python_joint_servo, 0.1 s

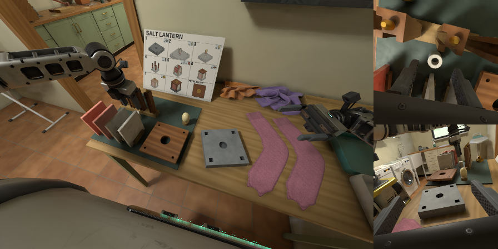R joints 60 47 -75 46 -16 107 -111, 450 -256 150, -29 96 -2, 96 29 0, 110. L joints 85 70 -93 106 82 -76 31, 440 343 102, 14 -1 -99, -10 -99 0, 55. Torso joints 463. Base. Head 14 52. Camera 113 18 470, 60 15 -79, 24 -97 0
right.servo_j([1.048, 0.825, -1.317, 0.811, -0.288, 1.866, -1.935])
right.gripper.move(0.110)
left.servo_j([1.485, 1.229, -1.627, 1.847, 1.433, -1.332, 0.536])
left.gripper.move(0.055)
torso.move(0.463)
base.move(0.000, 0.000, 0.000)
head.move(0.245, 0.906)

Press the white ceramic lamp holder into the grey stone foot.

left.servo_j([1.470, 1.225, -1.630, 1.840, 1.422, -1.315, 0.536])
